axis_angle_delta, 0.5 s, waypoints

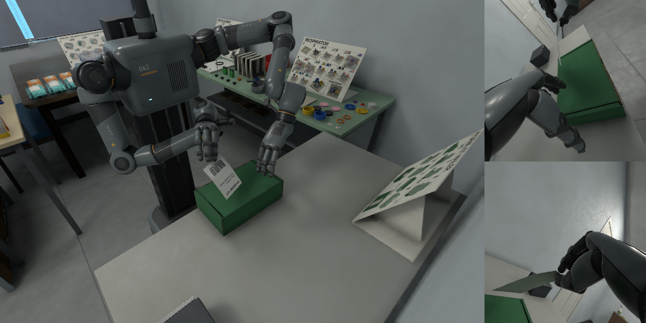R 507 -72 1019, 65 -46 -60, 51 -32 80, 11, tips 18 28 124, 24 46 119, 6 66 124, -14 66 121. L 549 124 931, 0 0 -100, -30 96 0, 96, tips 17 13 122, 29 -106 123, 6 -107 124, -18 -107 121. Base. Camera 1012 -361 1458, -62 48 -62, 64 77 -4

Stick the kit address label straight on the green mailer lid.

right position: -2.8 5.6 -0.7; rotation: -0.19 -0.42 -0.88 17.1; gripper: 1.2; thumb: 0.0 0.0 0.0; index: 0.0 0.1 0.0; middle: 0.0 -0.1 0.0; ring: 0.0 0.0 0.0
left position: 0.0 -0.1 0.0; thumb: 0.0 0.0 0.0; index: 0.0 0.0 0.0; middle: 0.0 0.0 0.0; ring: 0.0 0.0 0.0
base: 0.0 0.0 0.0
